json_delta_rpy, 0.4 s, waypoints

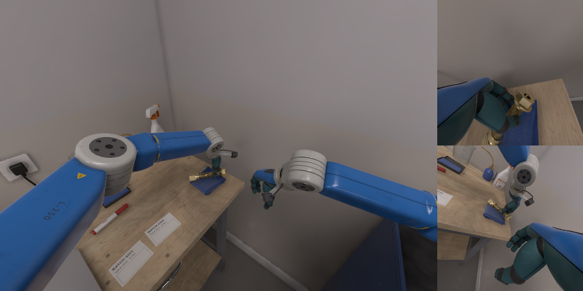R 500 -161 193, -1 1 -100, 97 26 0, 50, tips 15 15 124, 21 79 125, 4 79 125. L 714 -21 112, -16 4 -99, -98 8 17, 17, tips 14 -29 124, 23 -61 125, 6 -62 125. Base. Head -3 33. Camera 144 -7 630, 83 -4 -55, -5 -100 0

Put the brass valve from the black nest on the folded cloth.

{"right": {"position": {"x": 0.1, "y": 0.1, "z": 0.3}, "rotation": {"roll": -0.1, "pitch": 0.0, "yaw": 0.0}, "thumb": {"thumb_x": -0.1, "thumb_y": -0.1, "thumb_z": 0.0}, "index": {"index_x": 0.0, "index_y": -0.3, "index_z": 0.0}, "middle": {"middle_x": 0.0, "middle_y": -0.2, "middle_z": -0.2}}, "left": {"position": {"x": -0.2, "y": -3.9, "z": -22.1}, "rotation": {"roll": 11.1, "pitch": -0.4, "yaw": -0.2}, "grip": 0.03, "thumb": {"thumb_x": 5.2, "thumb_y": -31.2, "thumb_z": -13.2}, "index": {"index_x": -3.3, "index_y": 18.0, "index_z": -7.7}, "middle": {"middle_x": -0.6, "middle_y": 13.9, "middle_z": -6.8}}, "base": {"forward": 0.1, "left": -0.1, "turn_left": 0.0}, "head": {"pan": 0.1, "tilt": 0.0}}
